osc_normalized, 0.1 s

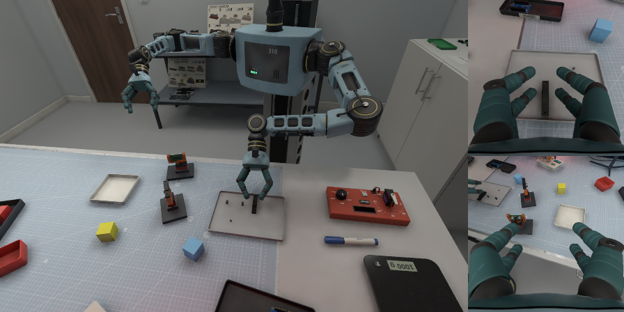R 524 -296 219, 61 55 -57, 66 -75 0, 75, tips 19 -46 131, 19 46 131, -19 46 131, -19 -46 131. L 556 210 62, 72 35 -60, 44 -90 0, 29, tips 19 22 131, 19 -23 131, -19 -23 131, -19 22 131. Base. Camera 978 471 616, -62 -48 -63, -57 82 -6

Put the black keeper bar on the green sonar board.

[0.000, 0.000, 0.000, 0.000, 0.000, 0.000, -0.34, 0.000, 0.000, 0.000, 0.000, 0.000, 0.000, 0.000, 0.000, 0.000, 0.000, 0.000, 0.000, -0.003, 0.000, -0.042, 0.000, 0.000, 0.000, 0.48, 0.000, 0.000, 0.000, 0.000, 0.000, 0.000, 0.000, 0.000, 0.000, 0.000, 0.000, 0.000, 0.000, 0.000, 0.000]
